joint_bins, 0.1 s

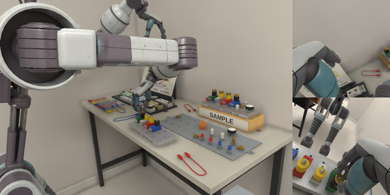R joints 98 13 -103 79 -55 86 71, 569 91 945, -6 0 -100, -98 19 6, 11, tips 15 41 152, 34 74 154, 8 72 153. L joints 91 35 -45 102 52 -105 45, 752 159 1324, 0 0 -100, -100 0 0, 119, tips 22 14 152, 30 -130 154, 6 -130 154. Torso joints 534. Camera -125 -869 1372, 58 76 -29, 78 -62 -7

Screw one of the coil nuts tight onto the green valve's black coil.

127 138 128 138 127 104 155 0 130 128 128 128 128 128 128 129 128 128 128 128 128 128 128 128 255 128 128 128 128 128 128 128 128 128 128
